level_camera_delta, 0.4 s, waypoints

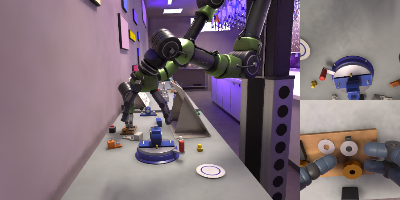R -128 382 1242, -1 100 0, -5 0 -100, 31, tips 0 -24 129, 12 24 131, -12 24 131. L -21 183 684, 0 100 0, -96 0 28, 126, tips 0 75 145, 12 -74 147, -12 -74 147. Base. Camera 415, -1 18 98, 100 4 0

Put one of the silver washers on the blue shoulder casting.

R499524498t500500500i500500500m500500500 L500500500 B500500500
